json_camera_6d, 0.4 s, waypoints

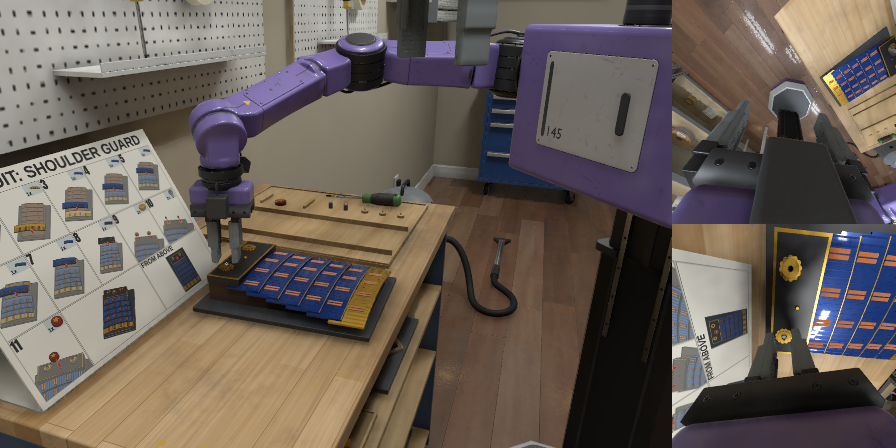R -184 50 910, -1 93 36, 100 2 -2, 22. L 95 -162 497, -1 93 36, -36 -34 87, 94. Base. Camera 462, 1 -93 -36
{"right": {"position": [-0.184, 0.050, 0.910], "rotation": [0.029, -0.361, 0.932, 1.000, 0.021, -0.023], "gripper": 0.022}, "left": {"position": [0.095, -0.162, 0.497], "rotation": [-0.933, 0.126, -0.338, -0.361, -0.339, 0.869], "gripper": 0.094}, "base": [0.000, 0.000, 0.000]}

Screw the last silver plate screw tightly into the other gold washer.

{"right": {"position": [-0.158, 0.009, 0.945], "rotation": [-0.444, -0.325, 0.835, 0.896, -0.155, 0.417], "gripper": 0.022}, "left": {"position": [0.095, -0.162, 0.497], "rotation": [-0.933, 0.125, -0.338, -0.361, -0.339, 0.869], "gripper": 0.094}, "base": [0.000, 0.000, 0.000]}
